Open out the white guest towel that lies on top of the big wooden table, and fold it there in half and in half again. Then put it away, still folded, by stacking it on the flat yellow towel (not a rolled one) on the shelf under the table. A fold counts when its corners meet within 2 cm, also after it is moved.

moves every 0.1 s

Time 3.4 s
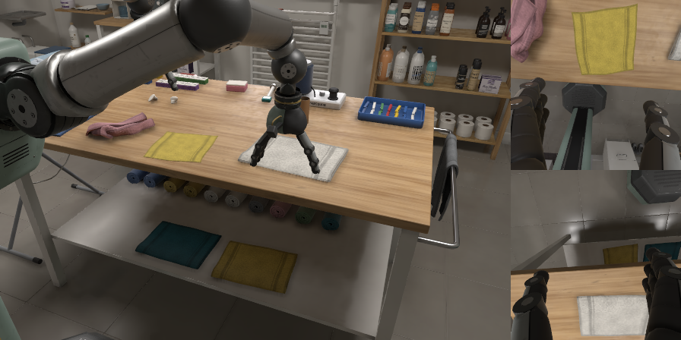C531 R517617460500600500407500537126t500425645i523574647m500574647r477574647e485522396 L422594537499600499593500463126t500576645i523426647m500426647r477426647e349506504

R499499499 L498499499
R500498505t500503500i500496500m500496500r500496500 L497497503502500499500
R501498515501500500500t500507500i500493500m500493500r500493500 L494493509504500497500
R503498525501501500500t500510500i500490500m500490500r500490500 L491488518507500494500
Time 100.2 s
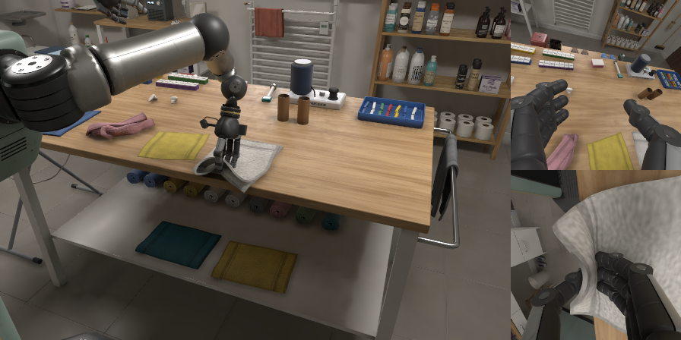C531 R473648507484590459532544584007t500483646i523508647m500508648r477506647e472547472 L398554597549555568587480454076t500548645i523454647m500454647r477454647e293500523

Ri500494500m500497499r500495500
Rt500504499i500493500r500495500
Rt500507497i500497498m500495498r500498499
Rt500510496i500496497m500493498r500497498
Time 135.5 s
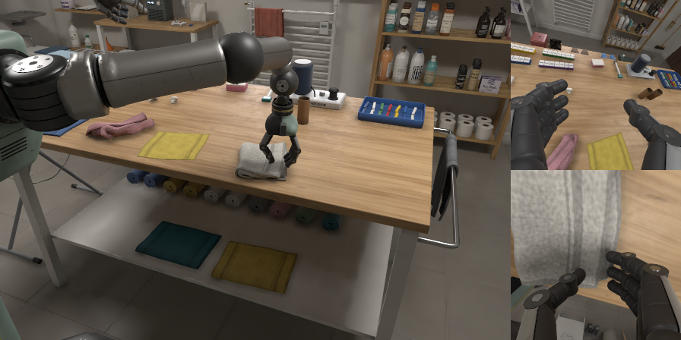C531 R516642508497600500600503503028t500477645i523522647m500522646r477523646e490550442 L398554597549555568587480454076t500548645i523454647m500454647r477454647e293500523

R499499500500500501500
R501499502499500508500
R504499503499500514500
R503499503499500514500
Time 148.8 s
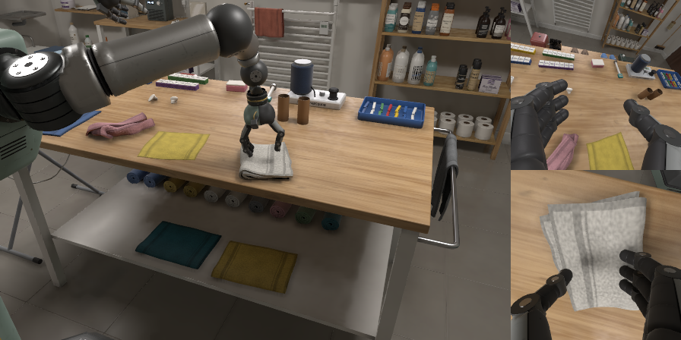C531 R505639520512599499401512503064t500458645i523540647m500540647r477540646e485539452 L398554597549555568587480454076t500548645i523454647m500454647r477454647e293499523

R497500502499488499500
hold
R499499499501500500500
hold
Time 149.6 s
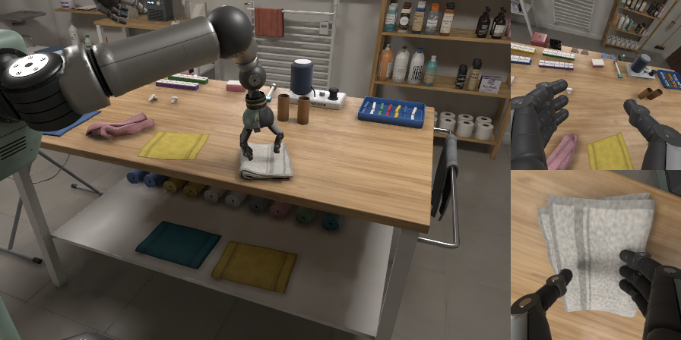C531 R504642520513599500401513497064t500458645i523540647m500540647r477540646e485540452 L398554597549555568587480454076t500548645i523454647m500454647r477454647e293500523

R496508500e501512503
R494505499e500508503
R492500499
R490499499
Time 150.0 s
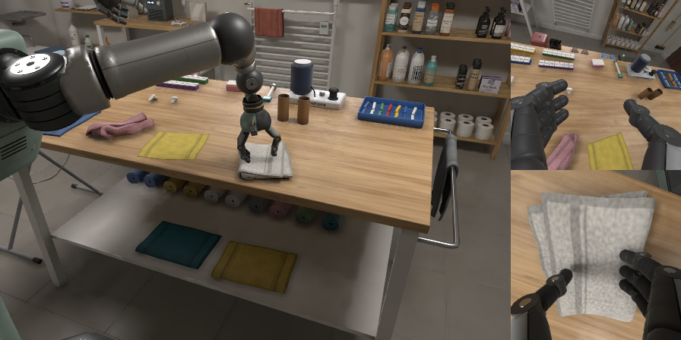C531 R501644520513599501401513497064t500458645i523540647m500540647r477540646e486543452 L398554597549555568587480454076t500548645i523454647m500454647r477454647e293499523

R490499499
hold
hold
hold
hold
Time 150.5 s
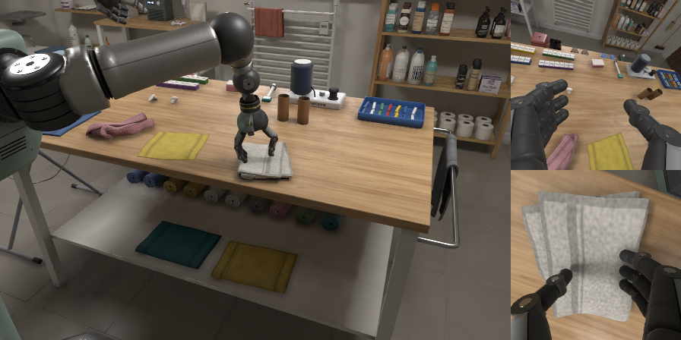C531 R500644520513599501401513497064t500458645i523540647m500540647r477540646e486543452 L398554597549555568587480454076t500548645i523454647m500454647r477454647e293499523

R502498500
R506498500
R507499500
R507499500
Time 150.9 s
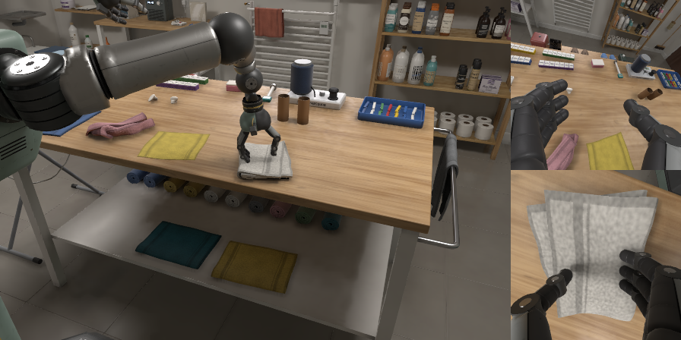C531 R502644520513599500401513497064t500458645i523540647m500540647r477540646e486543452 L398554597549555568587480454076t500548645i523454647m500454647r477454647e293499523

R507499501
R506498501
R503498500
hold
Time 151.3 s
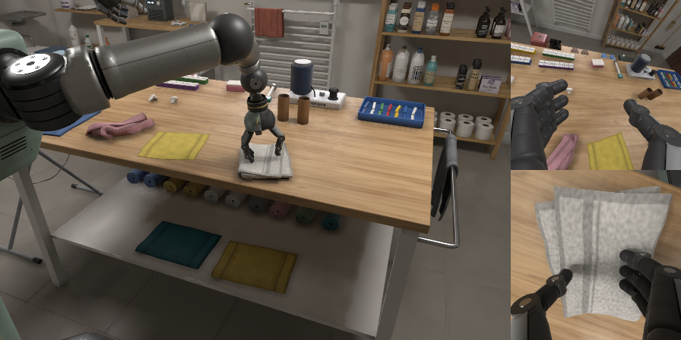C531 R505644521512599500401512497064t500458645i523540647m500540647r477540646e485544453 L398554597549555568587480454076t500548645i523454647m500454647r477454647e293499523

hold
hold
R498499499500500501500
R496499499500500504500
R494499499500500506500
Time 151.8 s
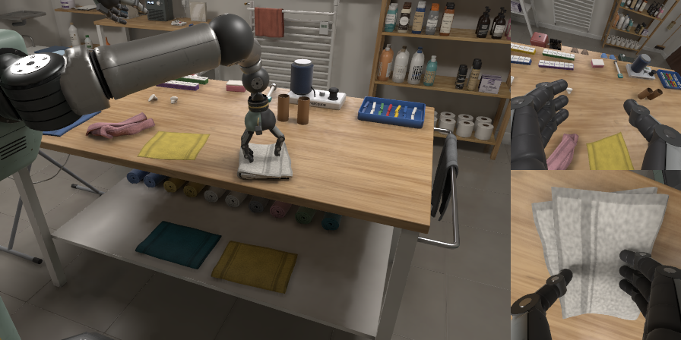C531 R504644521509600500400509497064t500458645i523540647m500540647r477540646e485544453 L398554597549555568587480454076t500548645i523454647m500454647r477454647e293499523

R494499499500500506500
R495500499499500505500
R495502499499500504500
R496504499500500503500
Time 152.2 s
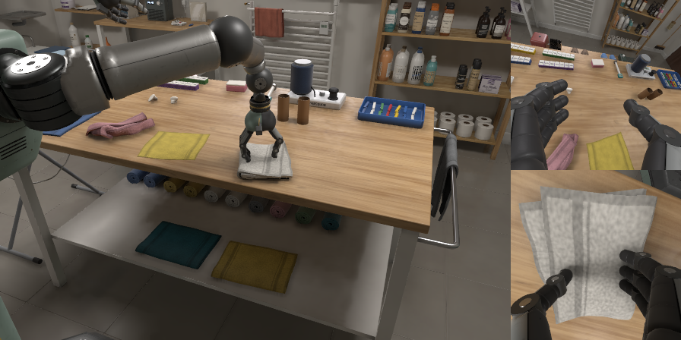C531 R502645521501600499400501497064t500458645i523540647m500540647r477540646e485545453 L398554597549555568587480454076t500548645i523454647m500454647r477454647e293499523

R497504499
R498503499
R498503499
R498504499
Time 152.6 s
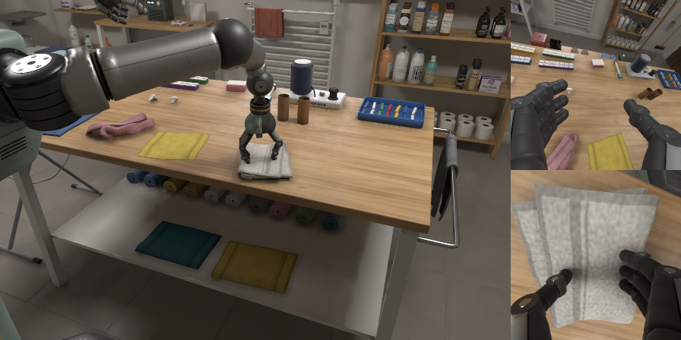C531 R502647521500600500400500497064t500458645i523540647m500540647r477540646e485546453 L398554597549555568587480454076t500548645i523454647m500454647r477454647e293499523

R499505500
R499498499
R498496499
hold
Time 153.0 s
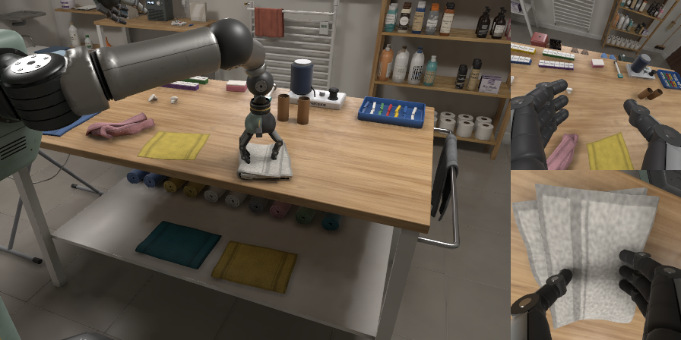C531 R502646521500600500400500497063t500458645i523539647m500539647r477540646e485546453 L398554597549555568587480454076t500548645i523454647m500454647r477454647e293499523

hold
hold
Ri500502500
R499500499500502500500
R499500500500508500500m500501500
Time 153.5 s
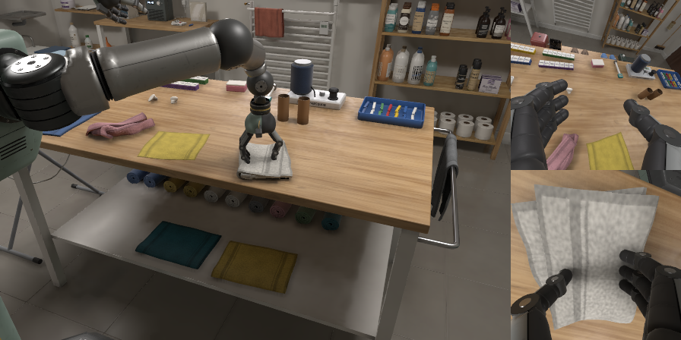C531 R502646521500600500400500500063t500458645i523540646m500539647r477540646e485546453 L398554597549555568587480454076t500548645i523454647m500454647r477454647e293499523

R498501501500513500500
R498501501500516500500
R499500501500518500500
R499500501500519500500
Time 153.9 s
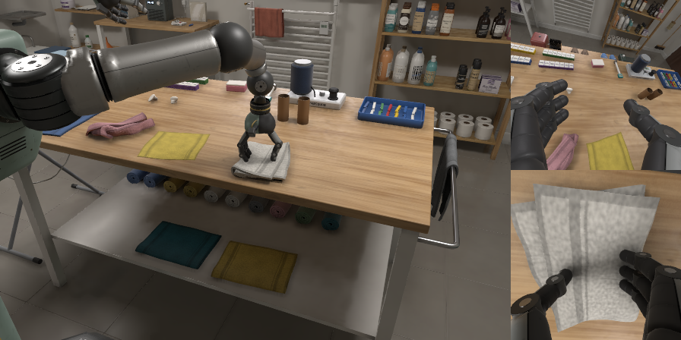C531 R502647522500600500403500524064t500458645i523540646m500540647r477540646e485548454 L398554597549555568587480454076t500548645i523454647m500454647r477454647e293499523

R498501501500519499500r500500501
R498501501500518499500
R498501501500518500500
R498501501500519500500m500501500
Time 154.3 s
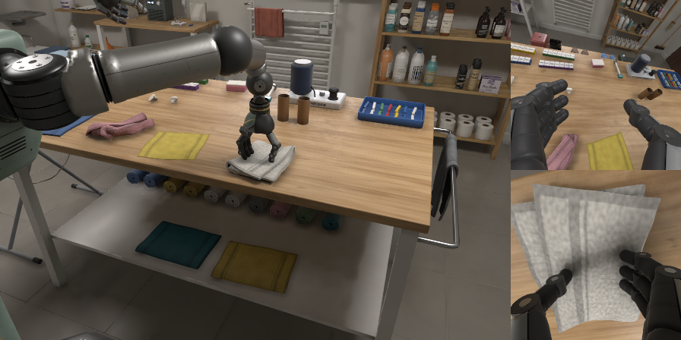C531 R501647522500600500413500550064t500458645i523540646m500540647r477540647e485550455 L398554597549555568587480454076t500548645i523454647m500454647r477454647e293499523

R498501500500519499500
R497501501500518499500
R497501501500518500500
R496501501500519500500i500502501r500500499
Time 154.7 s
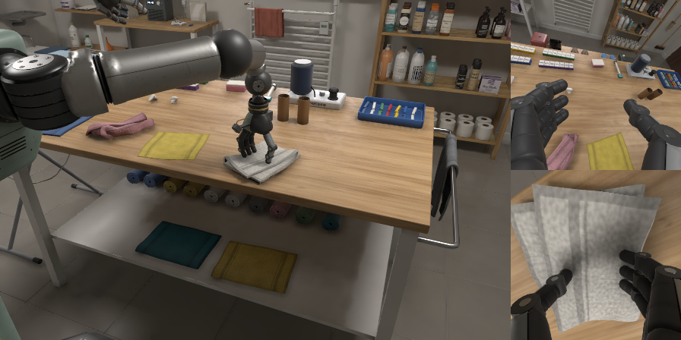C531 R501647523500600500430500571064t500458645i523540646m500540647r477540647e485551455 L398554597549555568587480454076t500548645i523454647m500454647r477454647e293499523

R496502500500519500500
R496501500500518499500
R496501499500518499500
R496502499500519500500i500503500
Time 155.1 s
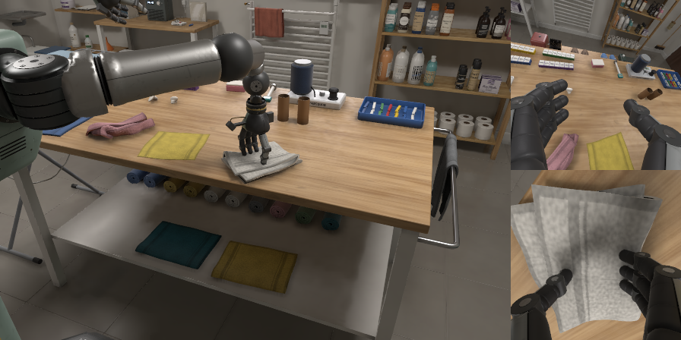C531 R499647523500600500452500588064t500459645i523539647m500540647r477540646e485553455 L398554597549555568587480454076t500548645i523454647m500454647r477454647e293499523

R496502499500519500500
R495501498500518500500
R495501496499518500500
R495502494499519500500i500504500
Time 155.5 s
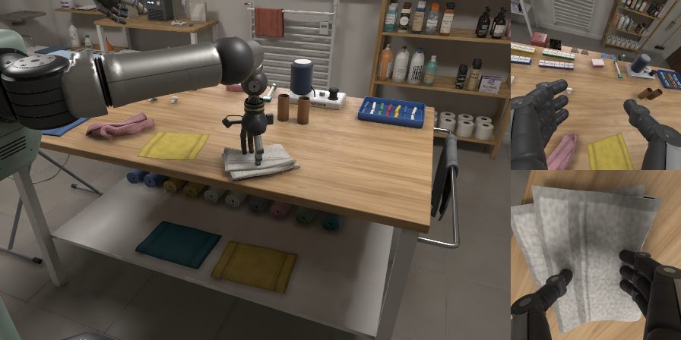C531 R497647523500600500478500598064t500459645i523540647m500540647r477541646e486555454 L398554597549555568587480454076t500548645i523454647m500454647r477454647e293500523

R495502492500519499500r500499501
R495501490500518499500
R495501490500518500500
R495502490499519500500m500499500r500498500
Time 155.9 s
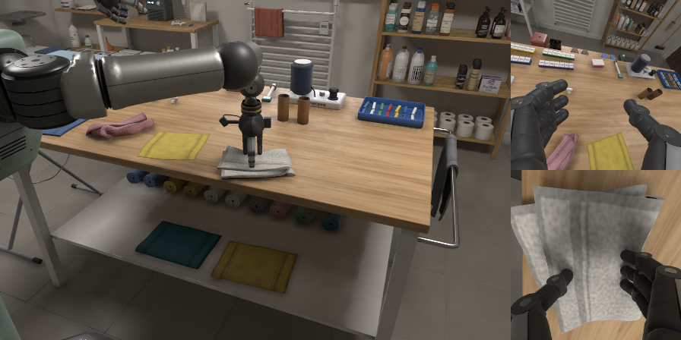C531 R496647520500600501505499600064t500459645i523541646m500541647r477541647e488556450 L398554597549555568587480454076t500548645i523454647m500454647r477454647e293499523

R494502489499519500500t500498500
R494502487499518500500r500497500
R493502484499518500500t500497500i500501501m500498500
R490502479500519500500
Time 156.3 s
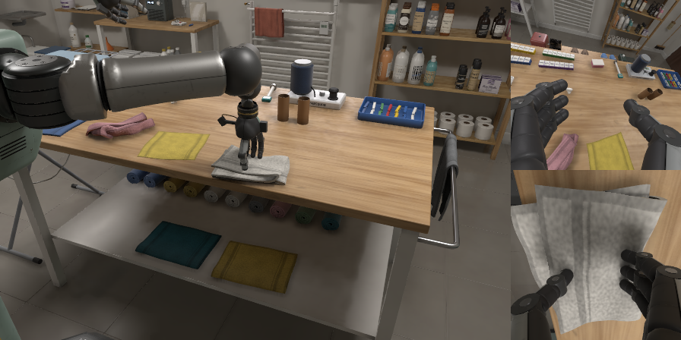C531 R493647515501600500532500595064t500459645i523542647m500541647r477541647e490557445 L398554597549555568587480454076t500548645i523454647m500454647r477454647e293499523

R489502477500514500500
R491502481499503501500
R495502487499496501500t500496500i500499500m500498500
R497502493499496500500m500497500
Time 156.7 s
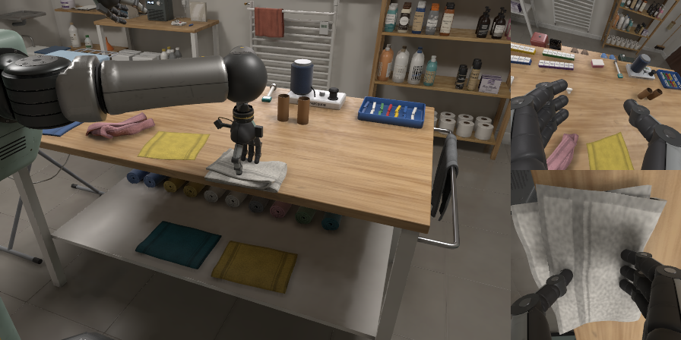C531 R490647509500600501536499593064t500459645i523541647m500541647r477540647e492558438 L398554597549555568587480454076t500548645i523454647m500454647r477454647e293499523

hold
hold
hold
R499495497e499494504 Le502501501
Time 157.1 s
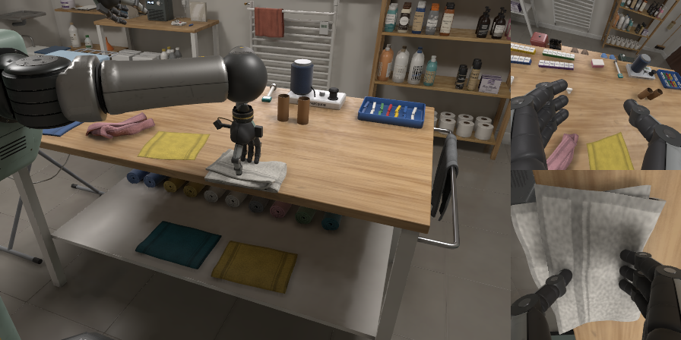C531 R490647509500600500536499593064t500458645i523541647m500540647r477539647e492558438 L398554597549555568587480454076t500548645i523454647m500454647r477454647e293500523

R499489497i500499500e500487502
R497488493502500499500r500499499e502487492
R495489487506500498500t500500501m500501500r500500499e505490477
R493494479511500496500t500502500r500501500e509497456
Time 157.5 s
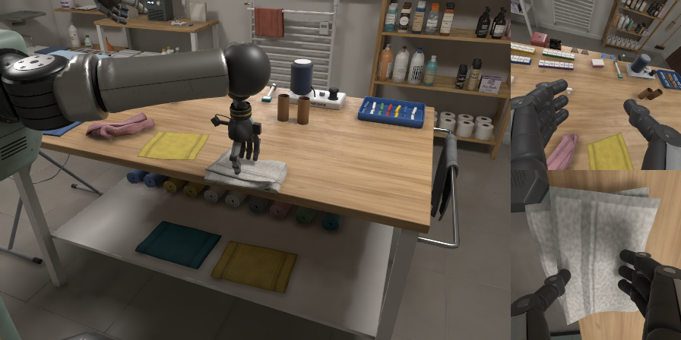C531 R489643505503600507536493593065t500456645i523540647m500539647r477538646e493553432 L398554597549555568587480454076t500548645i523454647m500454647r477454647e293500523

R491499472515500494500r500502500e508506443
R489500471517500494500e504510438
R489502472517500494500r500501500e499511438
R490504476514500495500
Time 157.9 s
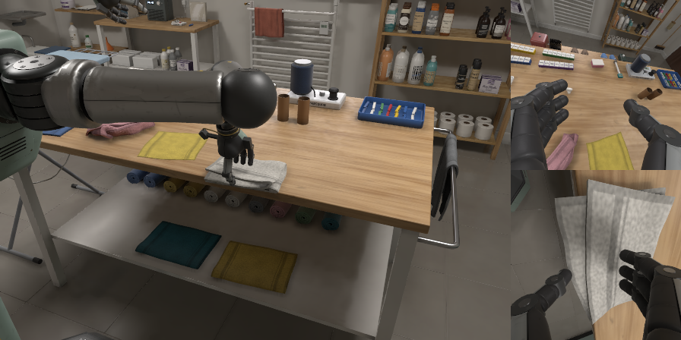C531 R486643493512594531534467588064t500458645i523540647m500540647r477540646e495556405 L398554596549555568587480454076t500548645i523454647m500454647r477454647e293500523

R492505480511499496500
R494508487506500498500
R496509493
R498506497
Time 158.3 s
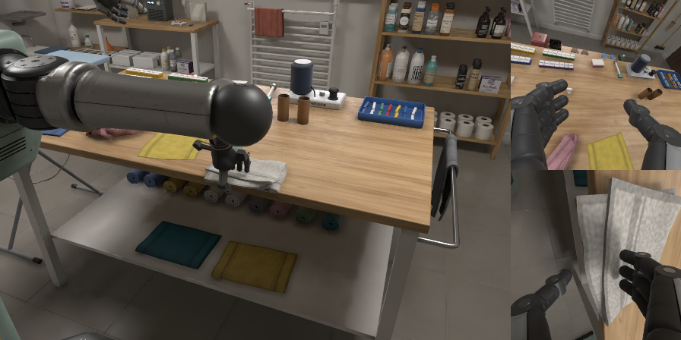C531 R484647489515591538533460585064t500458645i523540647m500540647r477540646e493559393 L398554597549555568587480454076t500548645i523454647m500454647r477454647e293500523

hold
hold
R499499499
R499499499501499499500t500502500i500498500m500498500r500498500
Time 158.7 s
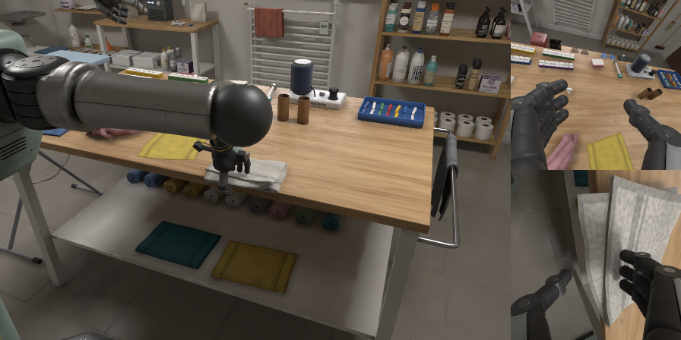C531 R484647488515591538533459585064t500458645i523540647m500540647r477540646e493559393 L398554597549555568587480454076t500548645i523454647m500454647r477454647e293500523

R500501497507499497500t500505500i500495500m500495500r500495500
R500502495513500496500t500509500
R500502493516500495500t500505500i500495500m500495500r500495500
R500501493517500494500t500505500i500495500m500495500r500495500
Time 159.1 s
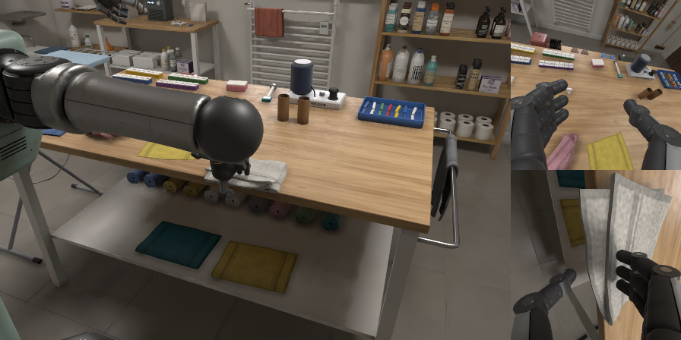C531 R485648487520582554529442576053t500464645i523535647m500534647r477535646e489560381 L398554597549555568587480454076t500548645i523454647m500454647r477454647e293500523

R501501494516500494500t500505500i500495500m500495500r500495500
R502501497514500494500t500501500i500499500m500499500r500499500
R503501502509500496500t500505499i500497499m500498499r500498499
R504501506t500501500i500499500m500499500r500500501
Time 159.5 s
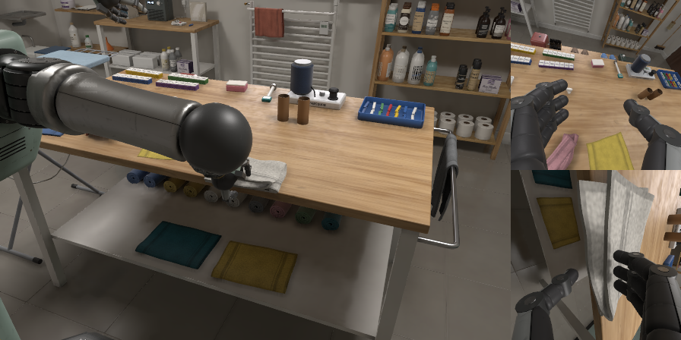C531 R486649487525570567525429566046t500468645i523531647m500531646r477532646e485559373 L398554597549555568587480454076t500548645i523454647m500454647r477454647e293500523

R503498508t500503500i500497500m500498500r500498500
R502494507t500500501i500499500m500499500r500499500
R501491504t500502500i500499500
R500490503t500499500r500499500
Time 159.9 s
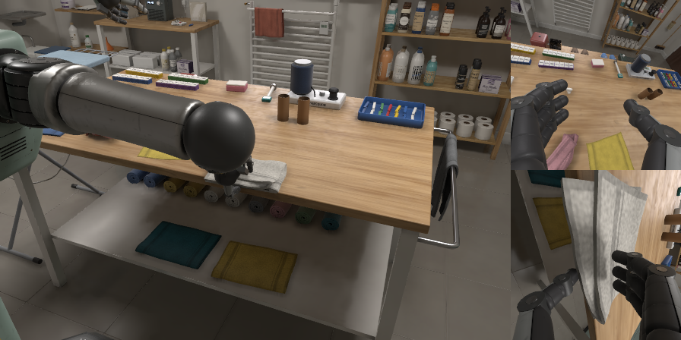C531 R488647489525570567525429566043t500469645i523530647m500530646r477531646e486559374 L398554597549555568587480454076t500548645i523454647m500454647r477454647e293500523

R500489503
R501490504
R502492507
R502495508
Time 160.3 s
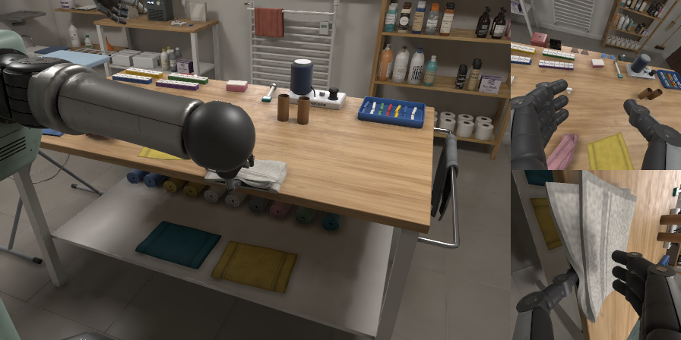C531 R489643492525570567525429565044t500468645i523530647m500530646r477530646e486559375 L398554597549555568587480454076t500548645i523454647m500454647r477454647e293500523

R502496509t500501500
R502496509
hold
R499498501
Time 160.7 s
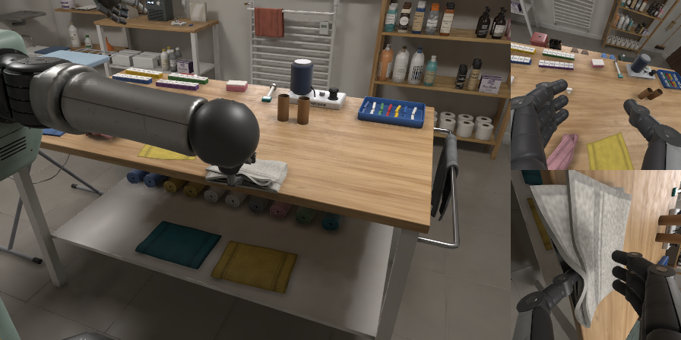C531 R490642495525570567525429565044t500468645i523530647m500530646r477530646e488559378 L398554597549555568587480454076t500548645i523454647m500454647r477454647e293500523

hold
hold
R500499501496500501500
R500499503491500503500
R501499505488500504500
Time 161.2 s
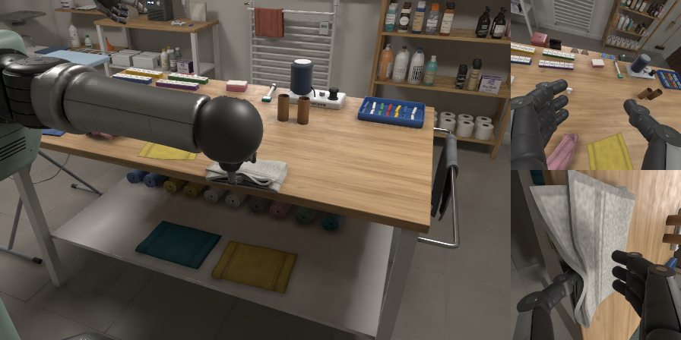C531 R490643496523576560527435571044t500468645i523530647m500530646r477530646e489559381 L398554597549555568587480454076t500548645i523454647m500454647r477454647e293500523

R502499506486500505500
R502500507484500506500
R502501507483500506500
R503502507483501506500
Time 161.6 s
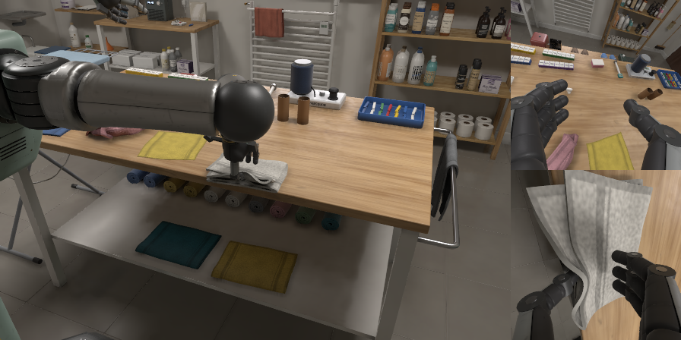C531 R491644499515590541532456584044t500468645i523530647m500530646r477530646e494559397 L398554597549555568587480454076t500548645i523454647m500454647r477454647e293500523

R503502507483501506500e507493549
R502503506484500506500e504493549
R501502506485500505500e501494544
R501501505487500504500e499495539
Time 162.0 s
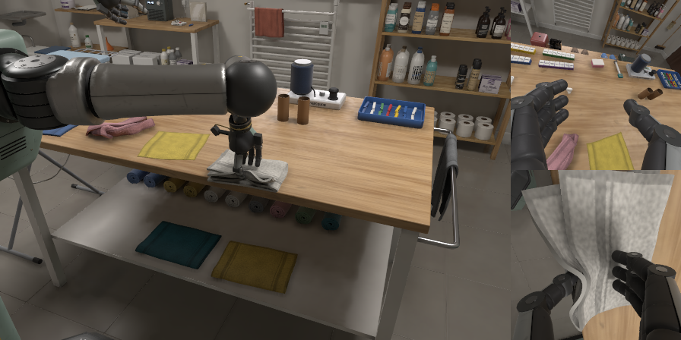C531 R492645501507598518535480592044t500468645i523530647m500530646r477530646e496556416 L398554597548555568587480454076t500548645i523454647m500454647r477454647e293499523

R500501503490500504500
R499501501494500502500
R499500500
hold
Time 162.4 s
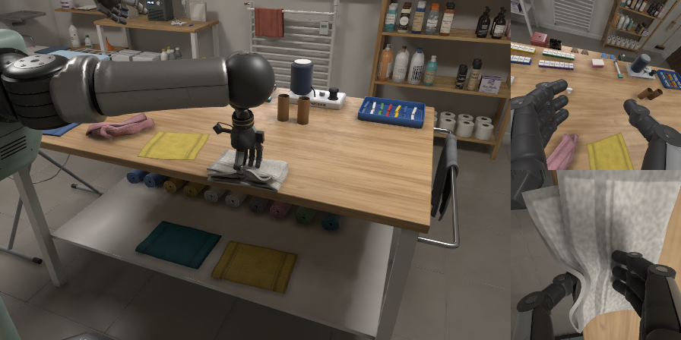C531 R492646502504599511536489593044t500468645i523530647m500530646r477530646e495555424 L398554597549555568587480454076t500548645i523454647m500454647r477454647e293499523

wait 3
R499499500
R499499500
hold
R499499500
hold
hold
R499500499t500503500i500497500m500498500r500497500
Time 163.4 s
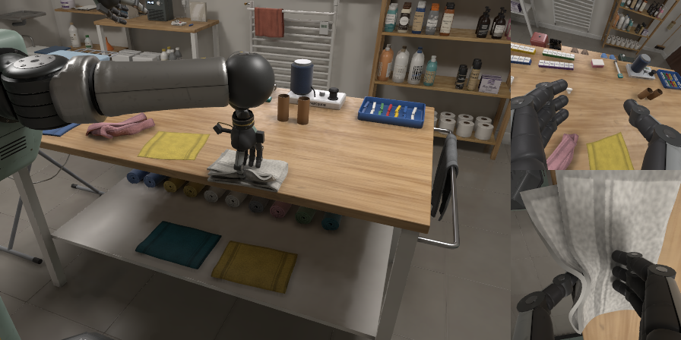C531 R492646502504599511536488593044t500468645i523530647m500530646r477530646e495555424 L398554597549555568587480454076t500548645i523454647m500454647r477454647e293499523

R498500498499500500500t500505500i500495500m500496500r500495500
R498500497i500495500m500496500
R498500497499500500500t500505500i500495500m500496500r500495500
R498500497499500501500t500505500i500495500m500496500r500495500
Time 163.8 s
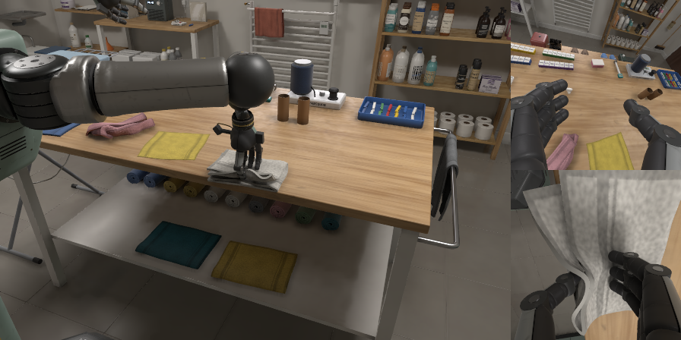C531 R492647501504599509536490593035t500473645i523525647m500526646r477525646e495555424 L398554597549555568587480454076t500548645i523454647m500454647r477454647e293499523

R498499497499500501500t500505500i500494500m500496500r500495500
R498499497499500500500t500505500i500494500m500496500r500495500
R498500497499500500500t500505500i500494499m500496500r500495500
R498500497499500500500t500505500i500493499m500496500r500495500
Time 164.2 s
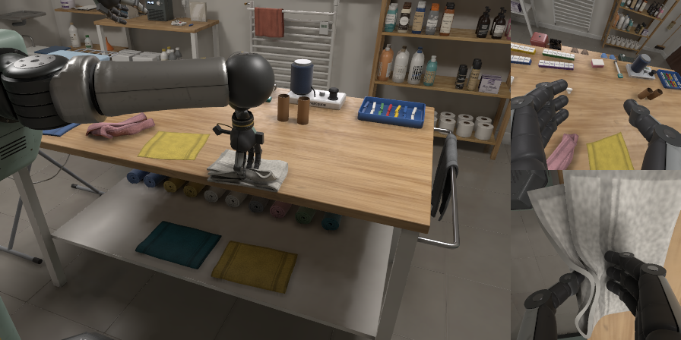C531 R492647500503600508536491593026t500478645i523520647m500521646r477520647e495555424 L398554597549555568587480454076t500548645i523454647m500454647r477454647e293499523

R498500497499500500500t500505500i500494500m500496501r500495500
R498500497498500500500t500505500i500495500m500496500r500494500
R498500497t500505500i500494500m500495500r500494500
R498500497499500501500t500506500i500493499m500494500r500493499
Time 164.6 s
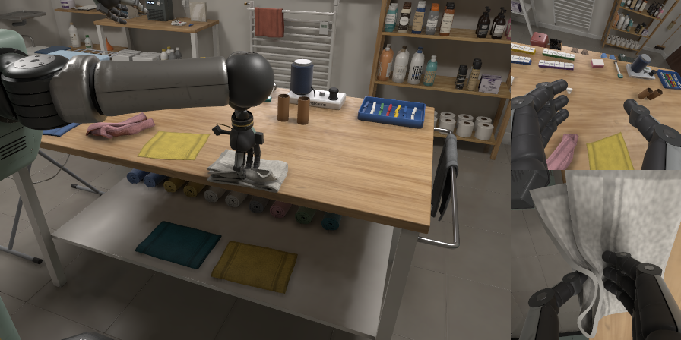C531 R491647499503600506536493593017t500481645i523517648m500516647r477517648e495555425 L398554597549555568587480454076t500548645i523454647m500454647r477454647e293499523

R498500496499500501500t500506500i500492499m500495500r500492499
Rt500507499i500492499m500495500r500492499
Rt500507499i500493499m500494500r500493499
Rt500507499i500493499m500494500r500493499
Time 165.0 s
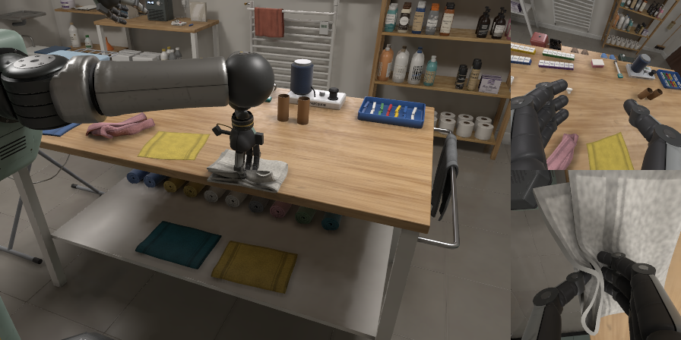C531 R491647498502600506536494593008t500486646i523510647m500511647r477511647e495555424 L398554597549555568587480454076t500548645i523454647m500454647r477454647e293499523

Ri500493499m500494499r500493499
Rt500501499m500493499r500494499
Ri500493499m500493499r500494499
Ri500493499m500493499r500494499
R498501499i500493499m500492499r500494500
